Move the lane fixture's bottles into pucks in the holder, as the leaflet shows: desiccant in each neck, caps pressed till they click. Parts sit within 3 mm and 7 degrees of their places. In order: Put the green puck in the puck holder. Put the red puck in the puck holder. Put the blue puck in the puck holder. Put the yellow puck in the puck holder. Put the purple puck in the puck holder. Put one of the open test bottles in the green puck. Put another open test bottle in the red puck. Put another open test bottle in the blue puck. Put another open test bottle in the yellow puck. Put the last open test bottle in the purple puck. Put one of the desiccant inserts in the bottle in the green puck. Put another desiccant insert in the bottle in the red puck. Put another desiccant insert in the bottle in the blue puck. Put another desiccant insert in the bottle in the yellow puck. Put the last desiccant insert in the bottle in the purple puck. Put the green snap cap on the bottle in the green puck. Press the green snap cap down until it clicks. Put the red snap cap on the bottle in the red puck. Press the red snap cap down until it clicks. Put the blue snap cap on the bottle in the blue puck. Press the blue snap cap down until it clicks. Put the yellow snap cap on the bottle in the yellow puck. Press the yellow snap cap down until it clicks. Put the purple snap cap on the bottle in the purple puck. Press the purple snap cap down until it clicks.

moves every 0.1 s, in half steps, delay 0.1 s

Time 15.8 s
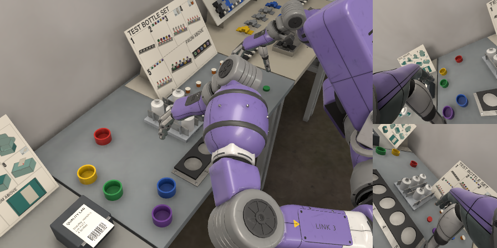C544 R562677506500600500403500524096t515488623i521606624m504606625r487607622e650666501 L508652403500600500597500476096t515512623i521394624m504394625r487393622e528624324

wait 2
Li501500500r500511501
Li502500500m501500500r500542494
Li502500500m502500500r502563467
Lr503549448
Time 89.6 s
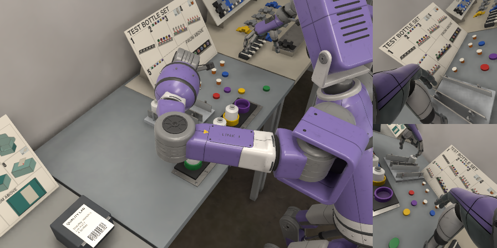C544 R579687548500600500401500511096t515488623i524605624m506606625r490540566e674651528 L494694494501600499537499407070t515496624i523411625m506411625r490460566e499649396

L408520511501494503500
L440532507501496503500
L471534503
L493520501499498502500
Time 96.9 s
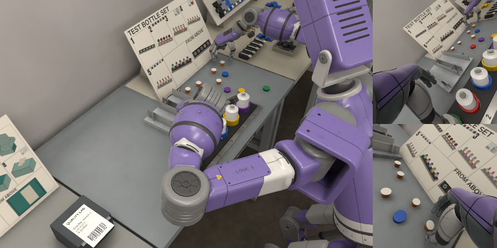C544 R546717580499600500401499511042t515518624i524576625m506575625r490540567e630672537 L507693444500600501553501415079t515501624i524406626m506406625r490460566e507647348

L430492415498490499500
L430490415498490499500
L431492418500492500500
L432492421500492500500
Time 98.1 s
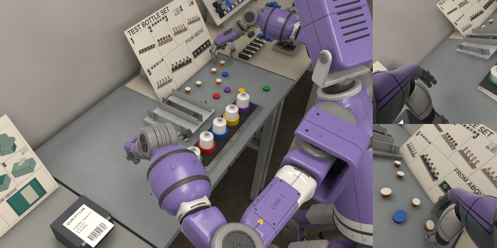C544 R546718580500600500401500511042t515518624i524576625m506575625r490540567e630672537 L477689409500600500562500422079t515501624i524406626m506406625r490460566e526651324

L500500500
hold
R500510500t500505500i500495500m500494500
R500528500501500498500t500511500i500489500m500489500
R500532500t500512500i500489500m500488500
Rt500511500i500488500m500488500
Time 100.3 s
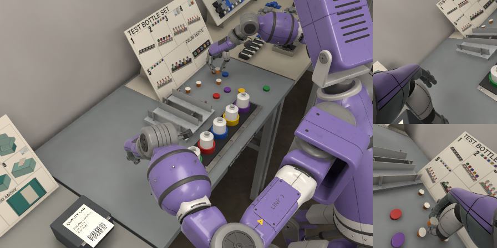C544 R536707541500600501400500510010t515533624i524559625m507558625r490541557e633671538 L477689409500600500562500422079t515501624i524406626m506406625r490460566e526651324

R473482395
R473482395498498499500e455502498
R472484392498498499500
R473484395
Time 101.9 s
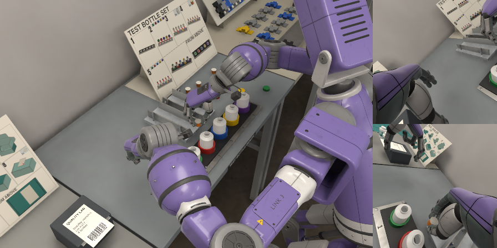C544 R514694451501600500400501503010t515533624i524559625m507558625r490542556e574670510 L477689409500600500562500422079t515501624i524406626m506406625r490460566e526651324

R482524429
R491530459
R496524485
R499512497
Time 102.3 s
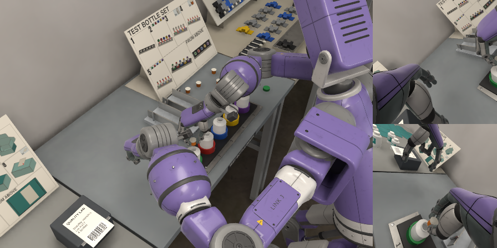C544 R511699439500600500400500503010t515533624i524559625m507558625r490542556e569672502 L477689409500600500562500422079t515501624i524406626m506406625r490460566e526651324

hold
R500500500
hold
R502506501
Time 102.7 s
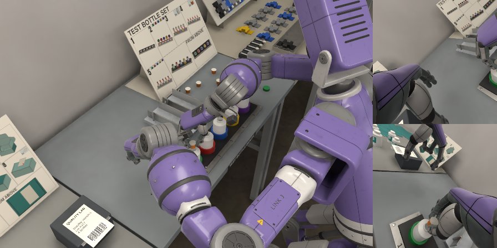C544 R511699438500600500400500502010t515533624i524559625m507558625r490542556e569673502 L477689409500600500562500422079t515501624i524406626m506406625r490460566e526651324

R501514503
R501518503
R502518501
R502516501
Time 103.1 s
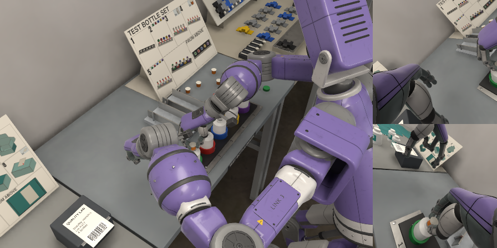C544 R511703439500600500400500502010t515533624i524559625m507558625r490542556e570675503 L477689409500600500562500422079t515501624i524406626m506406625r490460566e526651324

R500512500
R500508500
R500506500501500498500
hold
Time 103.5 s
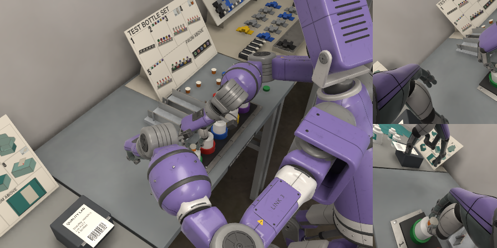C544 R511704439500600500400500502010t516533624i524559625m507557624r490542556e571675503 L477689409500600500562500422079t515501624i524406626m506406625r490460566e526651324

hold
Rt500504499i500498499m500499500
R500506500t500501500i500500501m500499500
Rt500499500i500501500m500501500
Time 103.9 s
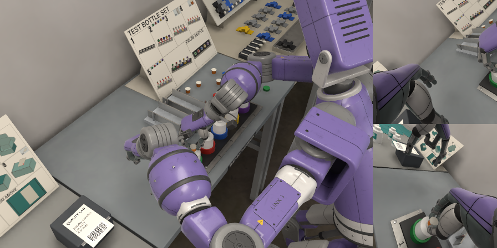C544 R511704439500600500400500502011t516532624i524559626m507557624r490542556e571675503 L477689409500600500562500422079t515501624i524406626m506406625r490460566e526651324

Rt500499500i500502500m500502500
Rt500498500i500503500m500503501
Rt500498500i500504500m500504501
Rt500492500i500509500m500513502r500499504
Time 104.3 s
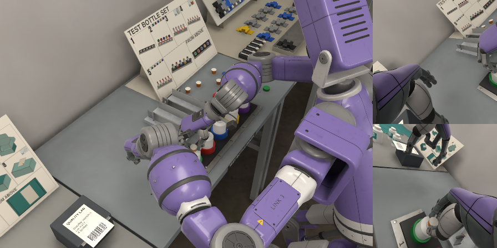C544 R511704439500600500400500502016t516529625i524562626m506558623r490542556e571675503 L477689409500600500562500422079t515501624i524406626m506406625r490460566e526651324

R501502503t499488500i500513500m500522502r500499505
R499492506t499491500m500524502r500499505
R498478514r500499505
R498466540m500500501r500499504e512476529
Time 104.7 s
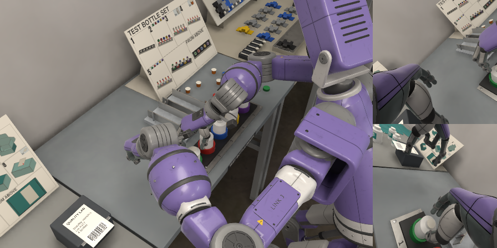C544 R511702440500600500400500502045t515519625i524575626m506582625r490541563e571674504 L477689409500600500562500422079t515501624i524406626m506406625r490460566e526651324

R499468569m500494501r500500503e529476549
R497478592m500494500r500500502
R497492603
R498500606
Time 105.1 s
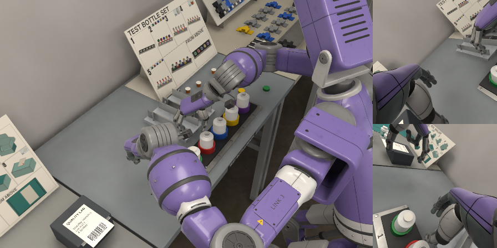C544 R510697458500600500400500502042t515518625i524575626m506576625r490540566e579671515 L477689409500600500562500422079t515501624i524406626m506406625r490460566e526651324

R497504603
R496506605
R496506607
R497506608
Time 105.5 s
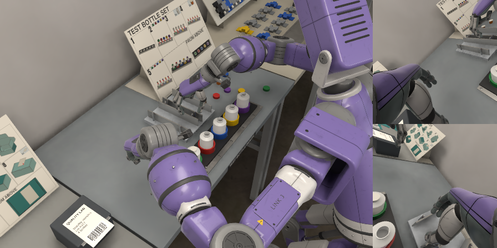C544 R509698481500600500400500502042t515518625i524575626m506576625r490540566e591672525 L477689409500600500562500422079t515501624i524406626m506406625r490460566e526651324

R498506606e548492531
R496506605e543490527
R497506603
R498510606
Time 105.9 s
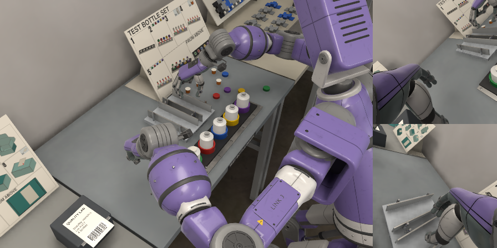C544 R509699503500600500400500502042t515518625i524575626m506576625r490540566e600670530 L477689409500600500562500422079t515501624i524406626m506406625r490460566e526651324

R498518606
R496528601
R497538594
R498554580
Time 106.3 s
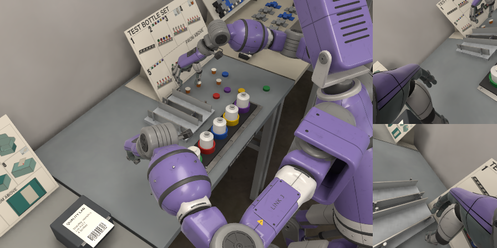C544 R508705525500600500400500502042t515518625i524575626m506576625r490540566e605672532 L477689409500600500562500422079t515501624i524406626m506406625r490460566e526651324

R498564560
R498558534
R499538513
R501520503
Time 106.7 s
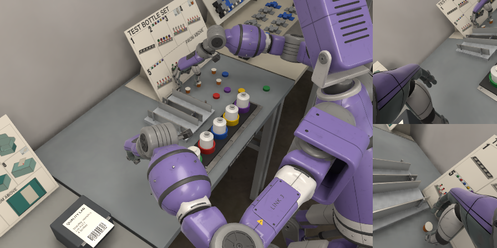C544 R508717534500600500400500502042t515518625i524575626m506576625r490540566e605676531 L477689409500600500562500422079t515501624i524406626m506406625r490460566e526651324

hold
hold
hold
R498516499t500506500i500493500m500495500e500500500
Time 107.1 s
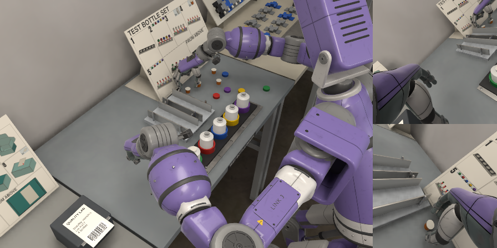C544 R508718534500600500400500502042t515518625i524575626m506576625r490540566e606677531 L477689409500600500562500422079t515501624i524406626m506406625r490460566e526651324

R498532499t500511500i500487500m500489500
R500526500t500512500i500486500m500488500
Rt500512500i500490500m500488500
Rt500505500i500493500m500495500
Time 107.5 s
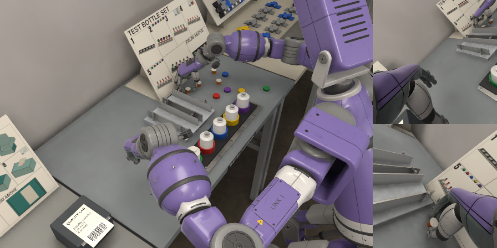C544 R508722534500600500400500502016t515531625i524561626m506563625r490540566e606678531 L477689409500600500562500422079t515501624i524406626m506406625r490460566e526651324

R500500500t500505500m500495500
Rt500503499i499497499m500498499
R500498500t501508497i499496498m500497498r500500498
R500488500t501510497i499496498m500496498r500500497
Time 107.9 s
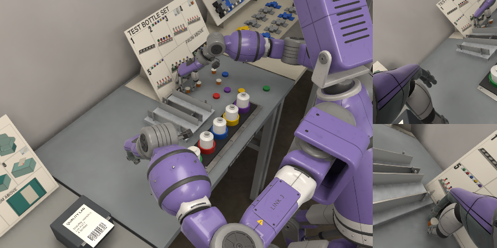C544 R508722534500600500400500502011t515533625i524558626m506560625r490540566e606678530 L477689409500600500562500422079t515501624i524406626m506406625r490460566e526651324

R502474496t501509497r500500497
R503454484i499496499r500500497
R505438467t501507498r500500497
R509432443i499495499r500500497
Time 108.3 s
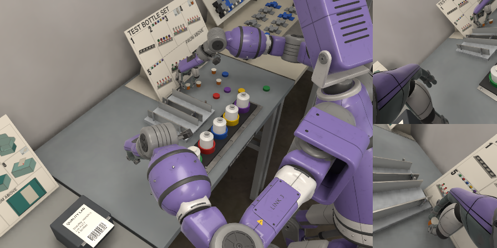C544 R508713530500600500400500502010t515534624i524558626m507560625r490540561e606675532 L477689409500600500562500422079t515501624i524406626m506406625r490460566e526651324

R513438423r500501497
R515448409t501509498i499495498m500495498r500501497
R518462403500500500500e493486501
R518472401r500501498
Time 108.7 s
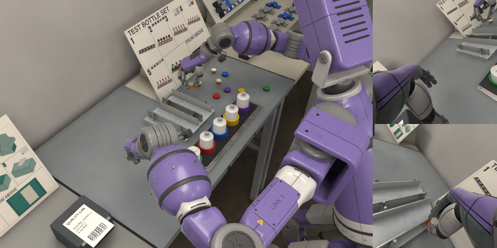C544 R512702512500600501400500503010t515534624i524557625m507560625r490541558e606671533 L477689409500600500562500422079t515501624i524406626m506406625r490460566e526651324

R518476397
R518480397
R518480397
R519482395
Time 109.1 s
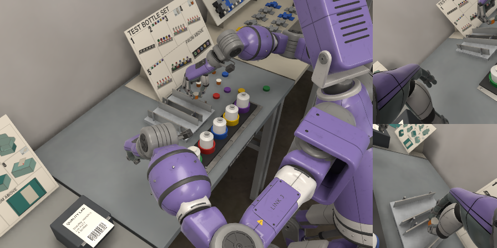C544 R516697490499600501400499503010t515534624i524557625m507560625r490542556e600671530 L477689409500600500562500422079t515501624i524406626m506406625r490460566e526651324

R518482397
R519484395i499496499r500501499
R517488399e443490465
R517502405
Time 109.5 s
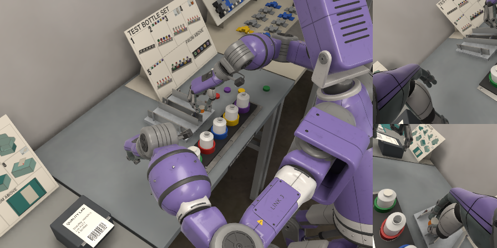C544 R520694467500600500400500503010t515534624i524557626m507560625r490543556e589670524 L477689409500600500562500422079t515501624i524406626m506406625r490460566e526651324

R513518419
R511528444
R504528476
R501518494
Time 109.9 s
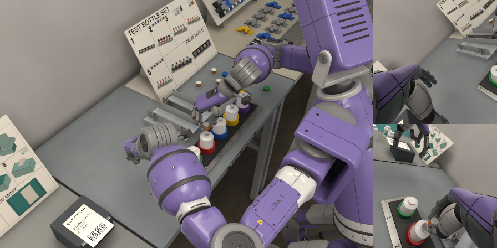C544 R522698455500600501400500503010t515534624i524557626m507560625r490543556e582673518 L477689409500600500562500422079t515501624i524406626m506406625r490460566e526651324

hold
hold
hold
R503508499
R503518499
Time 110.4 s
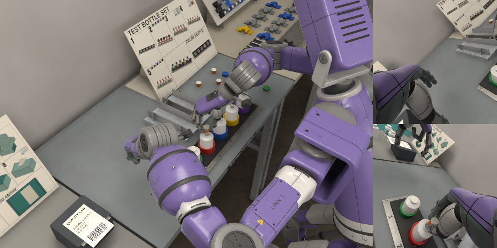C544 R522700455500600500400500502010t515534624i524557626m507560625r490543556e583674518 L477689409500600500562500422079t515501624i524406626m506406625r490460566e526651324

R503522499
R500518500
R500512500
R500510500
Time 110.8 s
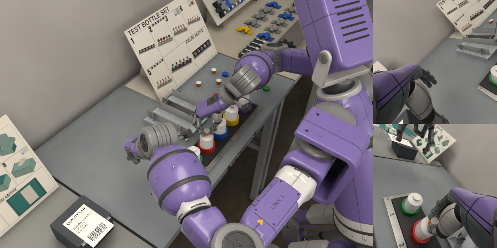C544 R522703455500600500400500502010t515534625i524557626m507560625r490543556e584676518 L477689409500600500562500422079t515501624i524406626m506406625r490460566e526651324

hold
hold
hold
Rt500505499i499498500m500498500
R500506500t500501500i500500501m500499500
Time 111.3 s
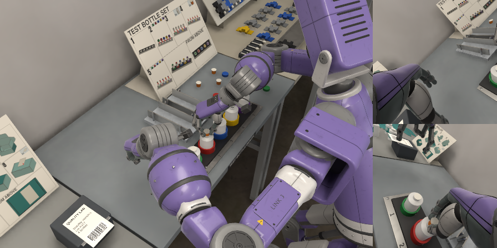C544 R522704455499600500400499502010t515533625i524557626m507559624r490543556e584676517 L477689409500600500562500422079t515501624i524406626m506406625r490460566e526651324

Rt500499500i500501500m500501500
Rt500499499i500502499m500502500
Rt500499499i500503499m500503500
Rt500498500i500503500m500504501
